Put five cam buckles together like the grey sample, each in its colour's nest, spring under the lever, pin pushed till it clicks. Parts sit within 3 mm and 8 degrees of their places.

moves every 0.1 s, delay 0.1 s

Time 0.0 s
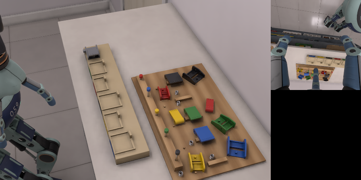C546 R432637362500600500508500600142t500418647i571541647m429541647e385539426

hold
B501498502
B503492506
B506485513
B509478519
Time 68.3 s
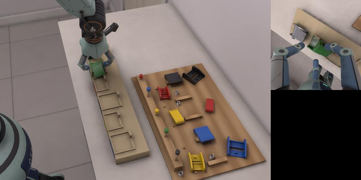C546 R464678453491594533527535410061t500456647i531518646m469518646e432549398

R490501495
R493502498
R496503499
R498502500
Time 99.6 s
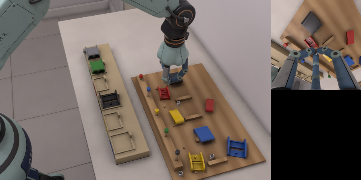C546 R525674429500600500550500413008t500488646i511506646m489506646e456564398

R457496487499507501500
R456499486499507501500
R457500486500506501500
R456500484500506501500
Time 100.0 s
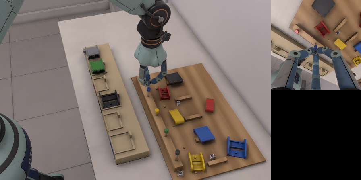C546 R507672423501600500541500409008t500488646i511506646m489506646e444554394

R456502485500506501500
R458506487500506500500
R463511490500505500500
R471517492499504501500
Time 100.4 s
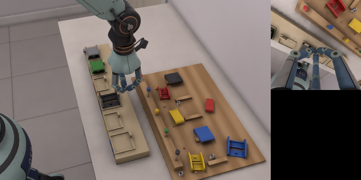C546 R488674417501600500533500406008t500488646i511506646m489506646e434548390

R481519494499503501500
R490517497500502501500
R495513499
R498508500
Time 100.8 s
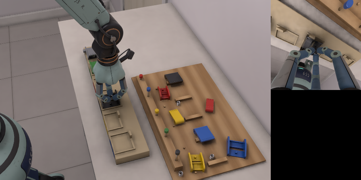C546 R481682414500600500529500404008t500488646i511506646m489506646e436549391

R500504501
hold
Rt500503499m503497498
hold
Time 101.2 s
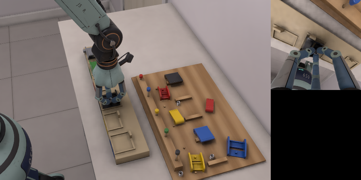C546 R480683415500600500529500404008t500488646i511506646m489506646e436549392

hold
R500501499i498498499
R501503499m502498499
R501504499t500502499i499499500m502499499
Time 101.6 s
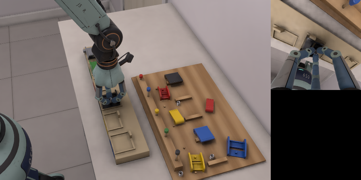C546 R481684414500600500529500404008t500488647i511506646m489506646e437550392

R500503500
R500503500
R500503500
R501503500
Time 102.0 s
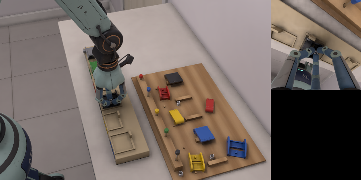C546 R481685414500600500529500404009t500488647i511506647m489506646e438550392

R500502500m501499499
R500501500
hold
hold
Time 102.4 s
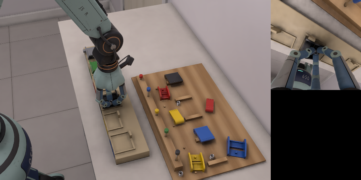C546 R481686414500600500529500404009t500488646i511506647m489506646e438551392

Rt500501500i499499500m501499500
Rt500499500i500499500m501500500
Rt500498500i502501500m498501500
Rt500497500i502502500
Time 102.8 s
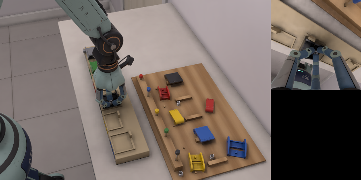C546 R481686414500600500529500404011t500487647i512506647m488507646e438551392

Rt500498500m498501500
Rm499500500
Ri501500500
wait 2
R500498500
R500494500t500498500
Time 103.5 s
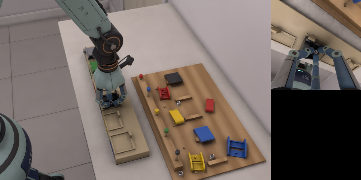C546 R481686414500600500529500404014t500486646i514508647m487507646e438550392

R499489500t500499500
R499487500m500501500
R499489500
R500492501
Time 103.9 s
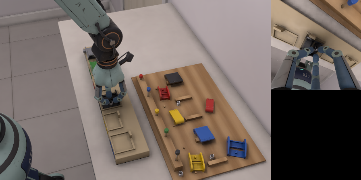C546 R481681414500600500529500404015t500484646i514508647m487507646e434548391

hold
R501499500
hold
hold
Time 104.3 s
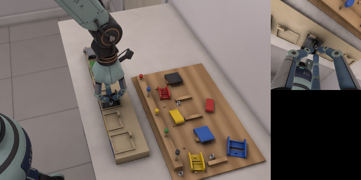C546 R481680414500600500529500404015t500484646i514508647m487508646e434548390

R503497502t500494500i505503499m495503500
R507493505t500482500i515509499m484509500
R514488509499500499500t500478500i521512500m479512500
R522483513498500499500t500482500
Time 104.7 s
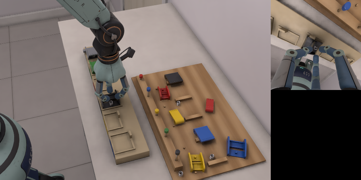C546 R483677416500600500529500404037t500472647i522513646m478513646e434548391

R528484517498500499500
R533489520498500499500
R536495522498501499500i501501500
R539498524497500499500
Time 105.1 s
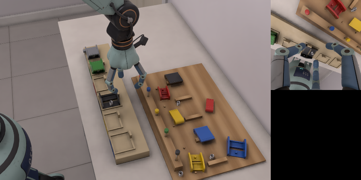C546 R496672424501600496529496404065t500459647i535520647m465520646e440552395

R539500525497500498500
R538500524498500498500
R538499524498500498500
R537500523498500498500
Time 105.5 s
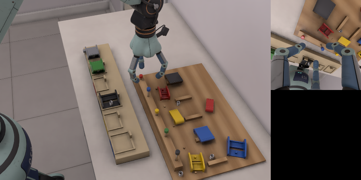C546 R513671434503600492529492405066t500459647i535520647m465520646e450561403

R535505523498500498500
R532511520498500498500
R529519517
R525524513499500499500
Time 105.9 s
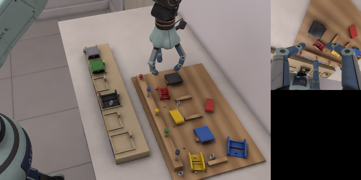C546 R527674444504599489528488405066t500459647i535520647m465520646e460574411

R517523509
R510520506
R505513503500500498500
R502507501
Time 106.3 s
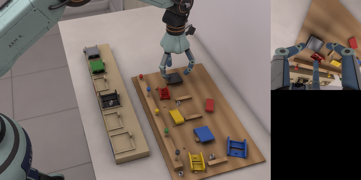C546 R534684447505599488528487405066t500459647i535520647m465520646e465583414

hold
R500501500500500500500
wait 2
R499501500
R499503501500500501500
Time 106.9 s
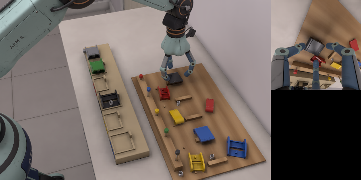C546 R534685447506599487528486405066t500459647i535520647m465520646e465583414

R499505502
R499507502500500501500
R500508502500500501500
R500508501
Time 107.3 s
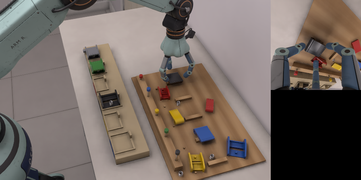C546 R534688448504599487528487405066t500459647i535520647m465520646e466585415

R500508501
R500508500
R501507500
R501505500
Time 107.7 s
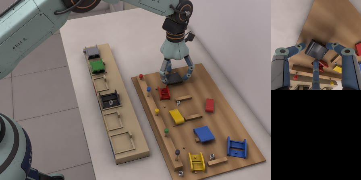C546 R534691448504599487528487405066t500459647i535520647m465520646e467587416

R500502500
hold
hold
hold
